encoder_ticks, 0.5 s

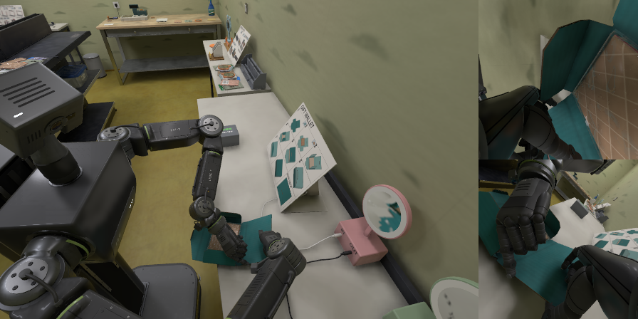R joints 80 32 -91 80 116 -60 -60, 531 -49 56, 0 3 -100, -14 99 3, 32, tips 13 9 91, 13 70 91, 5 36 63, -8 34 55, -18 33 50. L joints 86 26 -115 122 10 -57 34, 463 -31 37, 70 11 -71, -15 99 0, 56, tips 12 7 104, 13 -86 105, 5 -36 63, -8 -34 55, -18 -33 50. Torso joints 695. Base. Camera 429 -381 759, 5 74 -67, 100 -6 0
2964,2411,1017,2963,3368,1371,1363,32,13,9,91,13,70,91,5,36,63,-8,34,55,-18,33,50,3021,2338,741,3440,2161,1401,2438,56,12,7,104,13,-86,105,5,-36,63,-8,-34,55,-18,-33,50,695,0,0,2048

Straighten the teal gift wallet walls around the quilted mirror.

2936,2402,1006,2954,3347,1390,1354,32,14,9,90,13,70,92,5,36,63,-8,34,55,-18,33,50,3023,2439,755,3582,2187,1411,2478,55,13,7,104,12,-86,105,5,-36,63,-8,-34,55,-18,-34,49,696,0,0,2048
